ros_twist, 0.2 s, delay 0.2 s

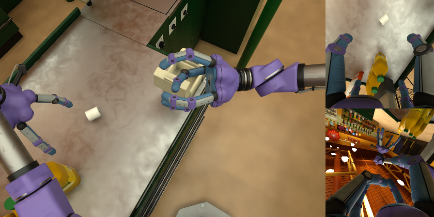R 571 -163 484, 56 82 3, -76 51 40, 6, tips 0 19 152, 57 0 179, 0 45 179, -57 0 179. L 789 195 346, 0 0 -100, -5 -100 0, 195, tips 0 110 179, 110 0 179, 0 -110 179, -110 0 179. Camera 345 4 990, 33 -21 -92, -62 -79 -4

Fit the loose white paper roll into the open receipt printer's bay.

right_twist: {linear: {x: 0.055, y: -0.037, z: -0.044}, angular: {x: -0.10, y: -0.03, z: -0.34}}
right_gripper: {position: 0.006}
right_thumb: {thumb_x: 0.000, thumb_y: 0.005, thumb_z: -0.010}
right_index: {index_x: 0.000, index_y: 0.000, index_z: 0.000}
right_middle: {middle_x: 0.000, middle_y: 0.000, middle_z: 0.000}
right_ring: {ring_x: 0.000, ring_y: 0.000, ring_z: 0.000}
left_twist: {linear: {x: 0.000, y: 0.000, z: 0.000}, angular: {x: 0.00, y: 0.00, z: 0.00}}
left_gripper: {position: 0.195}
left_thumb: {thumb_x: 0.000, thumb_y: 0.000, thumb_z: 0.000}
left_index: {index_x: 0.000, index_y: 0.000, index_z: 0.000}
left_middle: {middle_x: 0.000, middle_y: 0.000, middle_z: 0.000}
left_ring: {ring_x: 0.000, ring_y: 0.000, ring_z: 0.000}
